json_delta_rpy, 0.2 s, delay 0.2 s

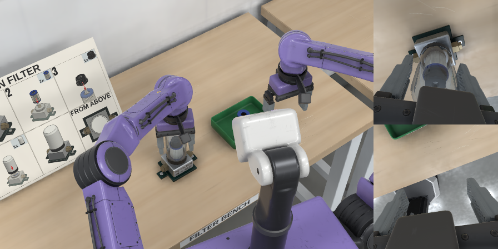R 460 -297 203, 0 0 -100, 0 -100 0, 94. L 553 -28 89, 0 0 -100, -28 -96 0, 70. Base. Camera -369 321 1300, 61 -25 -75, -40 -92 -2

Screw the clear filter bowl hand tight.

{"left": {"rotation": {"roll": 0.2, "pitch": 0.1, "yaw": 22.4}}}
